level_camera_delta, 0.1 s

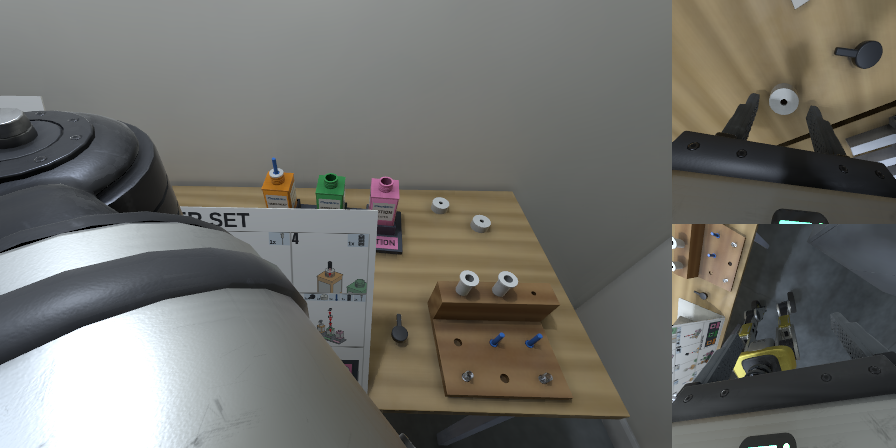R 291 132 -64, 0 100 0, 62 0 -78, 110. L -446 492 370, 0 100 0, -67 0 -74, 60. Base. Head 52 49. Camera 537, 0 75 66, 100 0 0

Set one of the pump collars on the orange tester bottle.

R500501500500500500500 L499503500500500500500 B500500500 E499500
